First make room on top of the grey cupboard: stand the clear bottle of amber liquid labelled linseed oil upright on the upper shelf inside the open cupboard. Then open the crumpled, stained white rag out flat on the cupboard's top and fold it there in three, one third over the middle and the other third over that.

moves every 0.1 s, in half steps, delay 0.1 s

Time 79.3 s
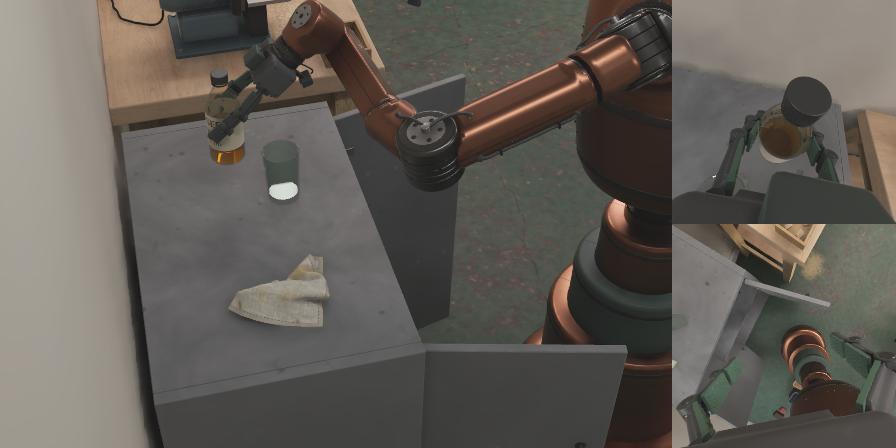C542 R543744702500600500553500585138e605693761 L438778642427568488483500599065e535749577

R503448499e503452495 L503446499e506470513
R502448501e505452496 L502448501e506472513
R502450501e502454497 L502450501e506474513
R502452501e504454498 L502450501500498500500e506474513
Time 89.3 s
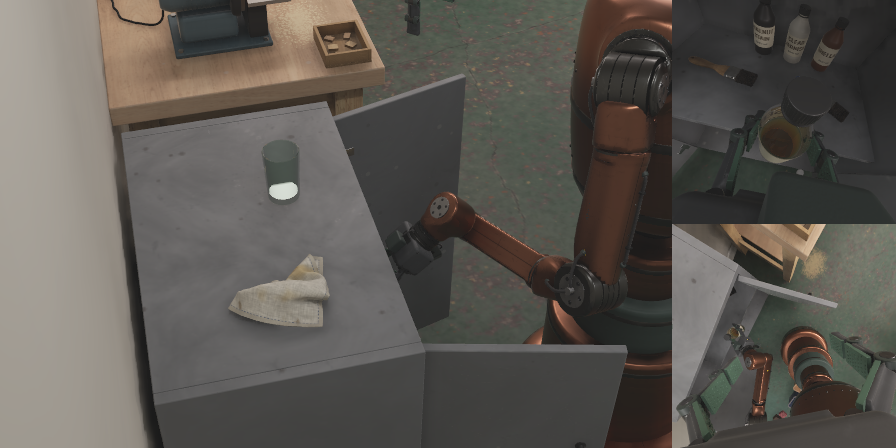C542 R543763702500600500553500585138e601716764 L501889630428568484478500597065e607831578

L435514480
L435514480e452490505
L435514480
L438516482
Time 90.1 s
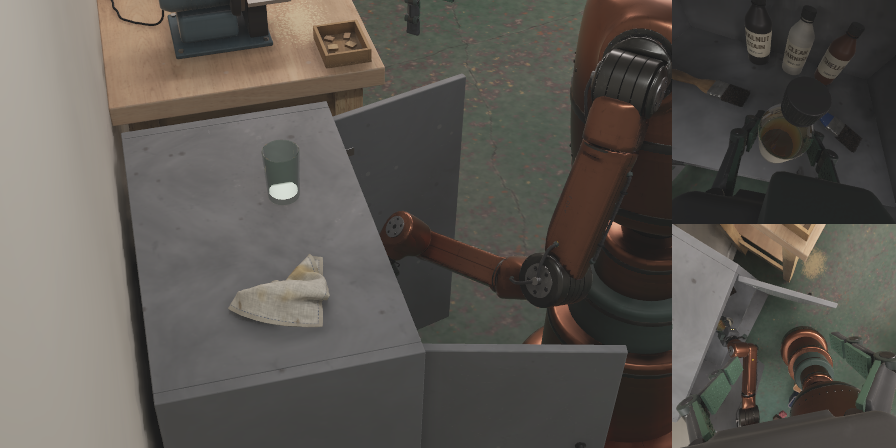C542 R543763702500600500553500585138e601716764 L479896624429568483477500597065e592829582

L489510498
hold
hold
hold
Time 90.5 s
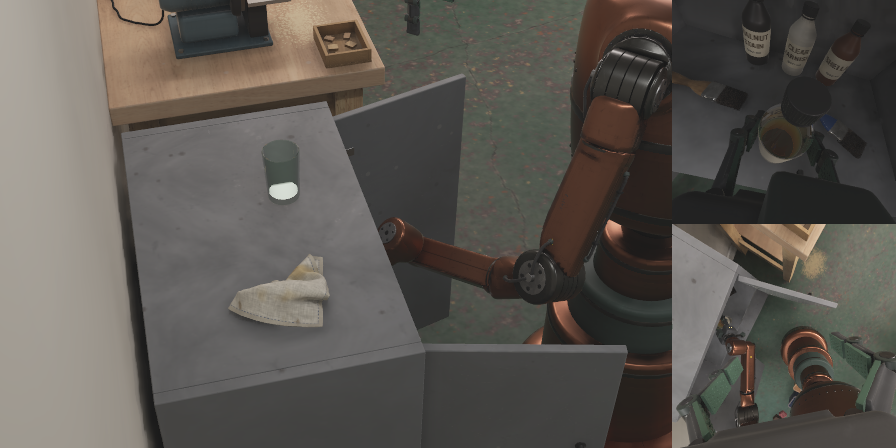C542 R543763702500600500553500585138e601716764 L477898623429568483477500597065e591829583

hold
L502500501
L500502500
L500504500
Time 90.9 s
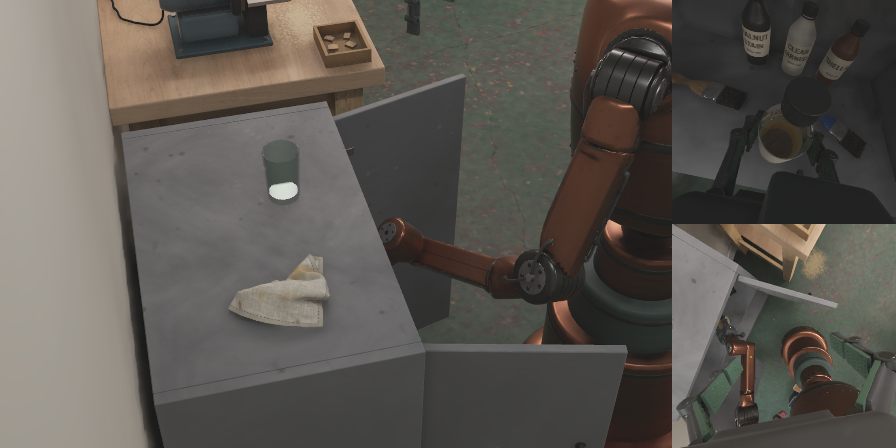C542 R543763702500600500553500585138e601716764 L477898623429568483477500597065e591829583

hold
L500504500
L500504500
L500504500
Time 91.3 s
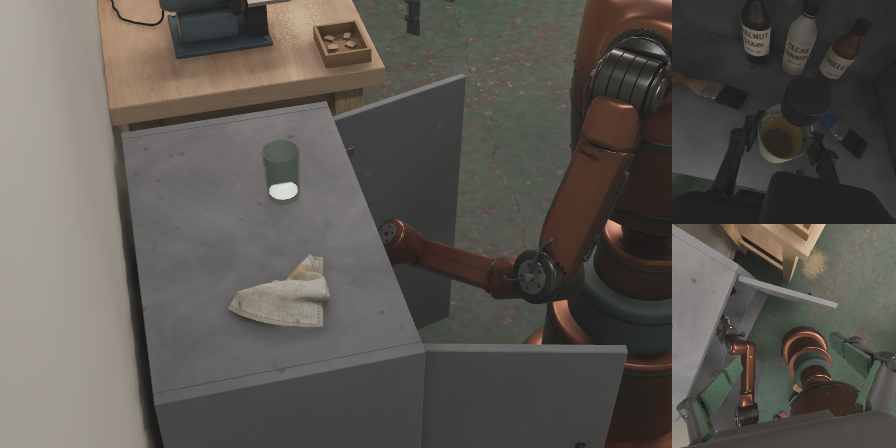C542 R543763702500600500553500585138e601716764 L477899623429568483477500597065e591829583

L502504501
L502504501
L502506501
L500506500
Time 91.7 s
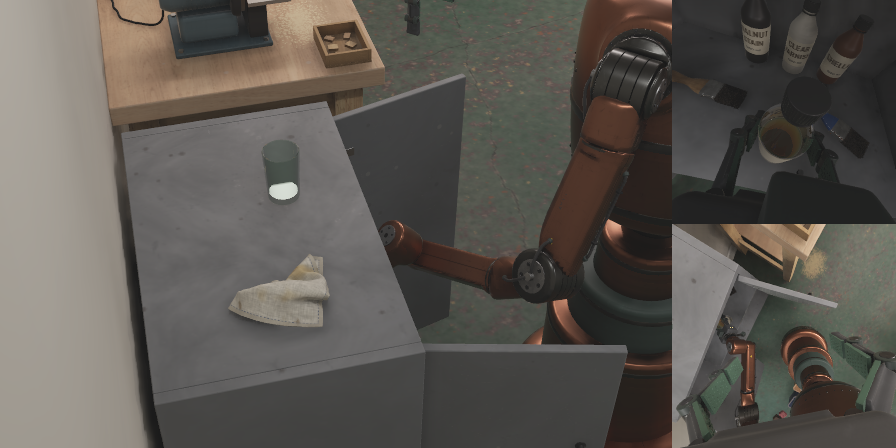C542 R543763702500600500553500585138e601716764 L477900623429568483477500597065e591829584

L501506498
hold
L503502499
L503504499
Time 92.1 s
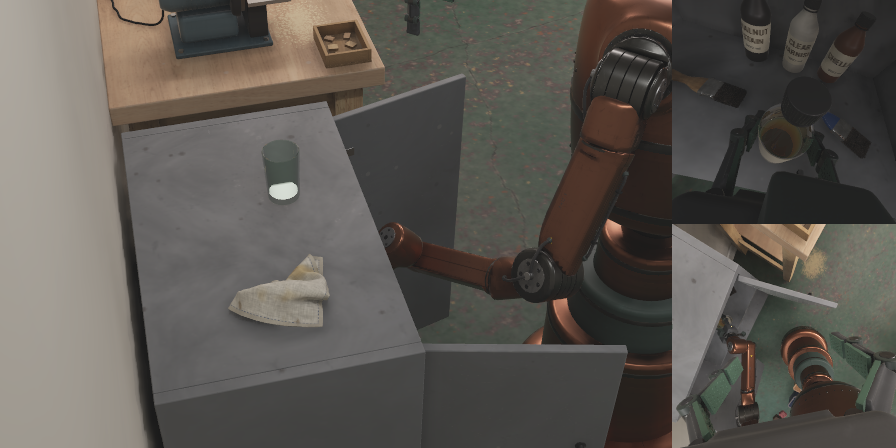C542 R543763702500600500553500585138e601716764 L477901623429568483477500597065e591830584

L500504500
L500504500
L500506500
L501498498500500500500
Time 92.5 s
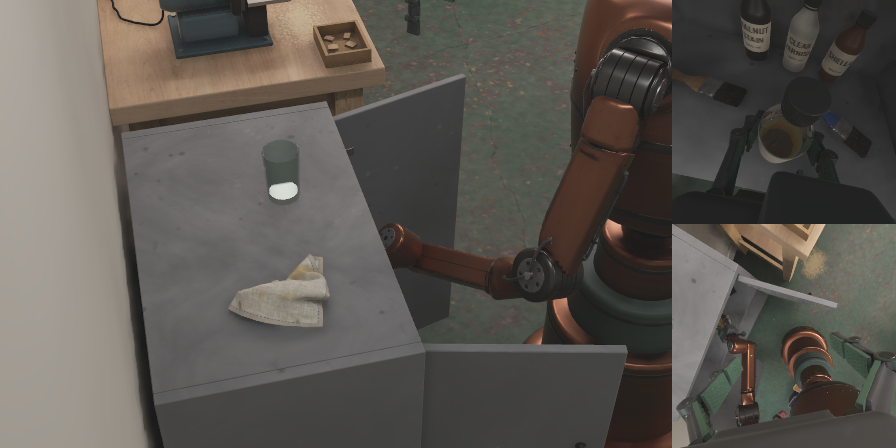C542 R543763702500600500553500585138e601716764 L477902623429568483477500597065e591830585

hold
hold
hold
hold
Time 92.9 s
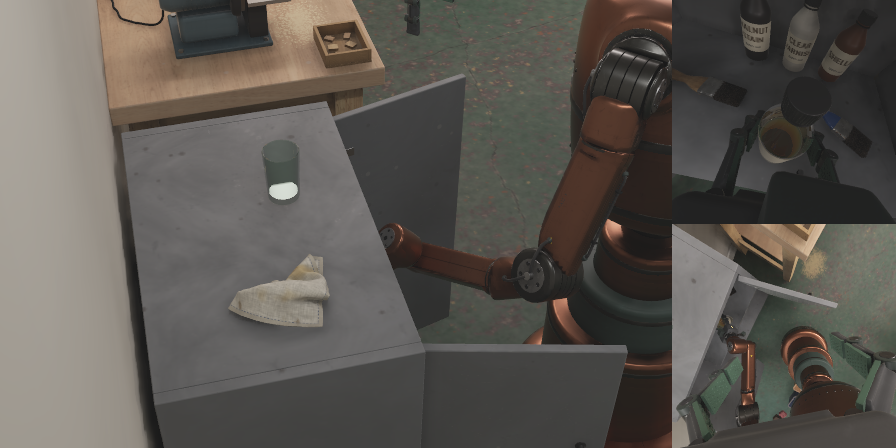C542 R543763702500600500553500585138e601716764 L477902623429568483477500597065e591830584

hold
L502500501
L502502501500500500538
hold
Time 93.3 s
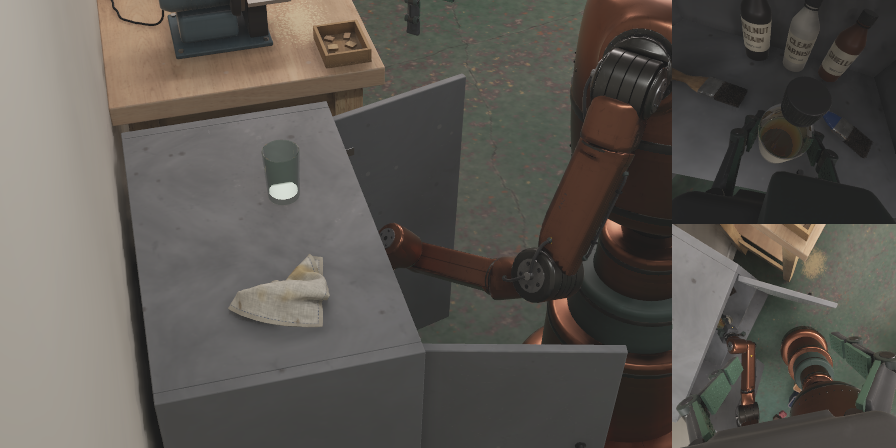C542 R543763702500600500553500585138e601716764 L477902623429568483477500597065e591830585

hold
L500500500
hold
hold
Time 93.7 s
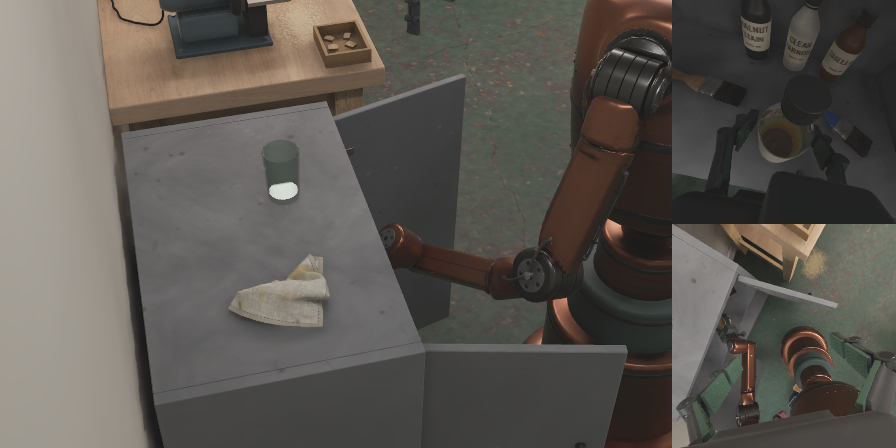C542 R543763702500600500553500585138e601716764 L477902623429568483477500597100e591830585

hold
hold
hold
hold
L509494501
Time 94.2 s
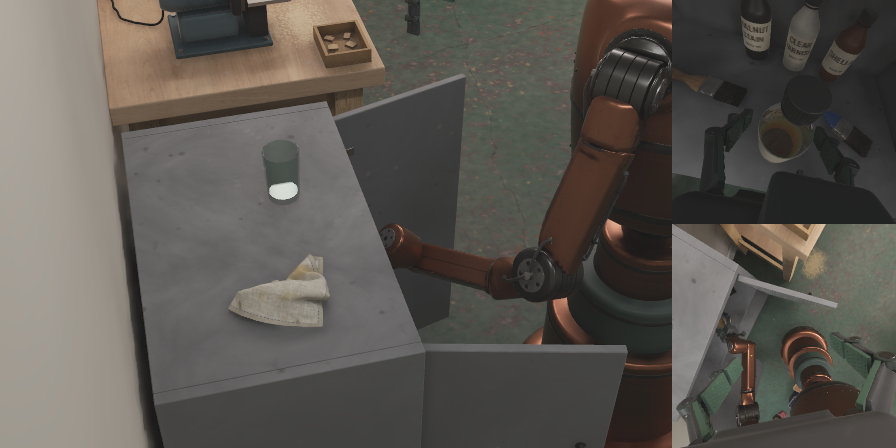C542 R543763702500600500553500585138e601716764 L477902623429568483477500597104e591830585

L519488503
L535480505
L546472510
L557466510
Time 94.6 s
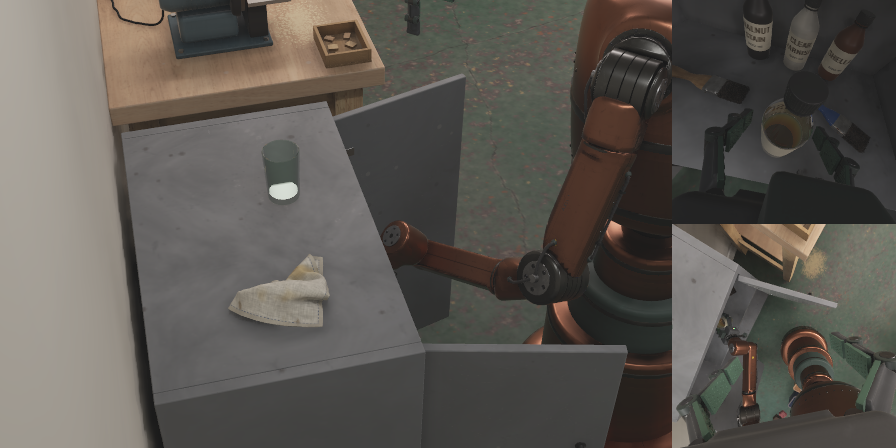C542 R543763702500600500553500585138e601716764 L482899624429568483477500597104e595830582

L565462510
L570460513499500502500
L570456516e548502481
L572456517
